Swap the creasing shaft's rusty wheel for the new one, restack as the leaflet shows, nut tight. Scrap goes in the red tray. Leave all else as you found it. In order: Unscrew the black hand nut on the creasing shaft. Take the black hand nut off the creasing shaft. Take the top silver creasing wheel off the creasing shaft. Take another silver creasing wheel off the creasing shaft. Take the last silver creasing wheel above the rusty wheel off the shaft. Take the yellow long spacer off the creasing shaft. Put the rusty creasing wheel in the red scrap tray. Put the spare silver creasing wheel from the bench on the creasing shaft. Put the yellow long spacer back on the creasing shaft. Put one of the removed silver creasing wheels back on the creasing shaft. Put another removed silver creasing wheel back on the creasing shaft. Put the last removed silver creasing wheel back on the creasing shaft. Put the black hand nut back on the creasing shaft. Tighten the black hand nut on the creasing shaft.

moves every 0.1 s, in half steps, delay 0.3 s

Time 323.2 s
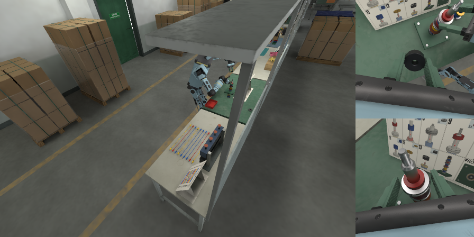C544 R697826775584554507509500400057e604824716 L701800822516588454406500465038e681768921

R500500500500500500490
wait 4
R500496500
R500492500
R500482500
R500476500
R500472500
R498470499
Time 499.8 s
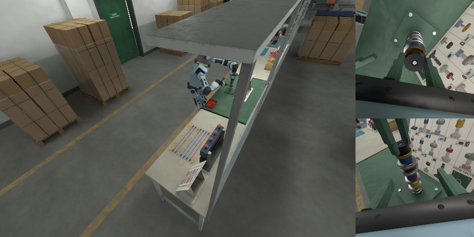C544 R676815763589532532534500406088e580792684 L695810775500600500597500475038e685772850

L500500500500518500500
L500502500500550500500
L500502500500572500500
L501504498500580500500
L500504500500580500500
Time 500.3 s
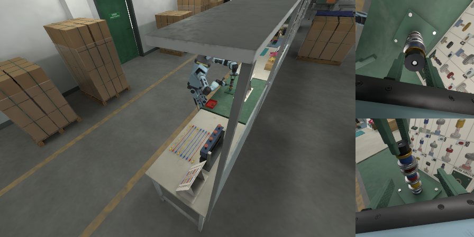C544 R676815763589532532534500406088e580792684 L695810775500600500594500466038e686772850

L500502500500580500500
L500502500500582500500
L500502500500582500500
L500502500500580500500
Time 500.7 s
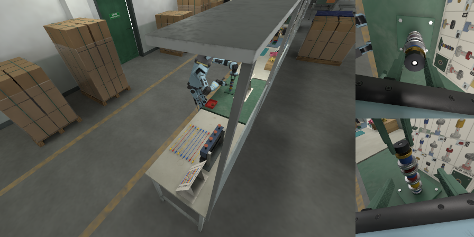C544 R676816763589532532534500406088e580792684 L695810775500600500559500420038e686771850

L500502500500580500500
L500504500500580500500
L500502500500580500500
L500502500500580500500
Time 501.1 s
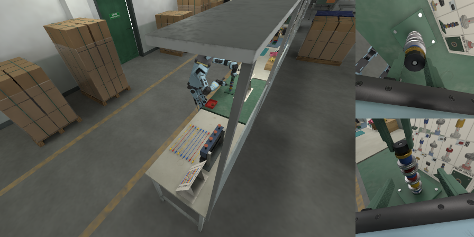C544 R676816763589532532534500406088e580792684 L695810775500600500503500400038e686771850

L500502500500580500500
L500502500500580500500
L500502500500582500500
L500502500500582500500
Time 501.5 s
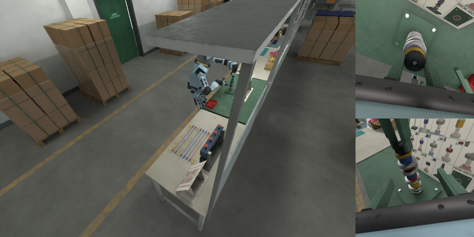C544 R676816763589532532534500406088e580792684 L695810775500600500447500415038e686770850

L500502500500580500500
L500502500500580500500
L500502500500580500500
L500502500498580499500
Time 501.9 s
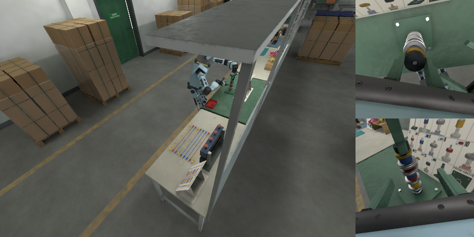C544 R676815763589532532534500406088e580792684 L695810775500600500408500461038e686770850

L500502500498580499500
L500502500500580500500
L500502500500580500500
L502502501500582500500
